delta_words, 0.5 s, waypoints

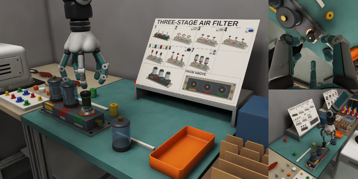R -158 215 712, 1 100 -1, 64 -1 -77, 82, tips 0 -49 146, 46 -15 146, 29 40 146, -28 40 147, -46 -15 146. Base. Camera 391, -1 33 94, 100 3 0

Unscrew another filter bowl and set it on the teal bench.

R left 69 up 7 away 73 cw 40 open 1t500501500i500500500m500500500r500500500l500500500 B500500500
